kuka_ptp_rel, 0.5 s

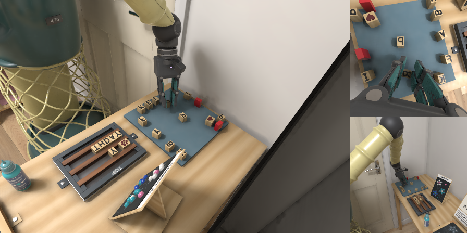R joints 129 0 43 108 -76 -52 -54, 684 76 50, 27 -20 -94, -59 -81 0, 23. Torso joints 554. Camera 1003 -379 536, -37 60 -71, 79 61 10

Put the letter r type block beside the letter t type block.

PTP_REL {A1 3.45, A2 2.93, A3 0.78, A4 1.78, A5 2.60, A6 -2.13, A7 0.42}
GRIP(15.0)
